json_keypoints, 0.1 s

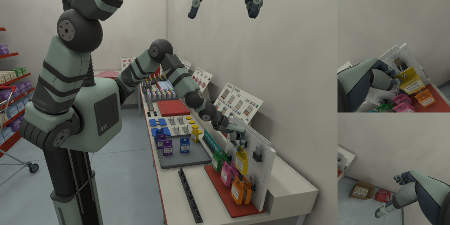R 526 -213 1554, 0 0 -100, 100 0 0, 81, tips 13 -10 103, 18 89 104, 3 89 105, -11 90 102. L 625 120 1101, 28 -12 -95, -81 -56 -17, 0, tips 12 -32 104, 20 -42 106, 5 -44 105, -8 -35 49. Base. Camera 545 -596 1523, -26 89 -38, 96 28 0
{"right": {"points": [526.4, -213.0, 1674.0, 475.8, -213.0, 1554.1, 576.4, -213.0, 1553.9], "thumb": [12.5, -10.3, 103.3], "index": [17.8, 89.0, 104.3], "middle": [3.3, 89.5, 105.3], "ring": [-10.6, 89.9, 102.2]}, "left": {"points": [591.3, 133.8, 1214.9, 617.2, 114.2, 1098.9, 633.4, 125.4, 1102.4], "thumb": [12.3, -31.9, 104.2], "index": [20.4, -41.9, 105.5], "middle": [4.9, -43.9, 105.0], "ring": [-8.4, -35.2, 49.0]}, "base": [0.0, 0.0, 0.000]}

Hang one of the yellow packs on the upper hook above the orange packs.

{"right": {"points": [526.5, -212.9, 1674.0, 476.0, -212.7, 1554.1, 576.6, -212.8, 1554.0]}, "left": {"points": [613.7, 146.5, 1212.0, 639.7, 127.1, 1096.0, 655.9, 138.4, 1099.5], "thumb": [13.2, -38.1, 102.3], "index": [19.1, -38.0, 104.0], "middle": [5.0, -41.2, 103.7], "ring": [-8.4, -35.2, 49.1]}}
